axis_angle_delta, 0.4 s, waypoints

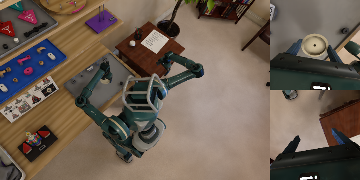R 169 -518 74, 0 0 -100, 99 -17 0, 110. L 437 -62 97, 4 -9 -99, -95 -32 -1, 84. Base. Camera -148 539 1553, 21 -43 -88, -74 -66 15

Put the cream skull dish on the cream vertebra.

right position: 0.0 0.0 0.0; rotation: -1.00 -0.03 0.06 0.1
left position: -2.3 14.1 2.9; rotation: -0.47 -0.20 0.86 20.7; gripper: 7.4
base: 0.0 0.0 0.0
